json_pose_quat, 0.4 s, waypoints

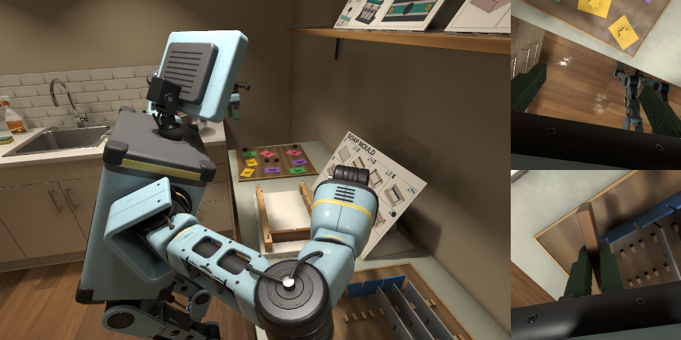R 456 -339 154, 0 0 -100, 87 -48 0, 11. L 397 447 280, 0 0 -100, 0 -100 0, 110. Base. Camera 117 -729 674, 26 83 -49, 94 -33 -4
{"right": {"position": [0.456, -0.339, 0.154], "rotation": [0.000, 0.862, 0.508, -0.002], "gripper": 0.011}, "left": {"position": [0.397, 0.447, 0.280], "rotation": [0.000, -1.000, 0.000, 0.000], "gripper": 0.110}, "base": [0.000, 0.000, 0.000]}

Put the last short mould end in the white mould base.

{"right": {"position": [0.478, -0.195, 0.152], "rotation": [0.001, 0.953, 0.302, 0.000], "gripper": 0.000}, "left": {"position": [0.397, 0.447, 0.281]}}
